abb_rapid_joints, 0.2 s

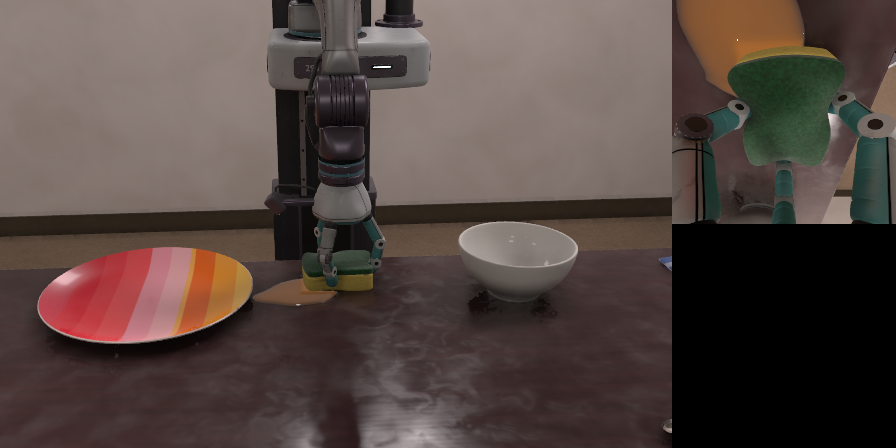R joints 0 71 83 26 -150, 479 1 20, 0 0 -100, -87 50 0, 52, tips 0 -29 124, 29 17 124, -30 17 124. Torso joints 880. Camera 1423 -60 464, -93 5 -37, 6 100 -1
MoveAbsJ [0.0,71.2,82.6,26.1,-150.0], vmax, fine, tool0;
g_MoveTo 51.6;
Set_thumb [0.0,-29.0,124.0];
Set_index [29.3,16.9,123.7];
Set_middle [-30.0,17.3,124.0];
Set_torso [880.0];

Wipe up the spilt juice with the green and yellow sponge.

MoveAbsJ [2.9,71.6,82.0,26.3,-152.9], vmax, fine, tool0;
g_MoveTo 36.4;
Set_thumb [0.0,-24.8,123.2];
Set_index [23.5,13.4,122.4];
Set_middle [-22.8,13.0,123.1];
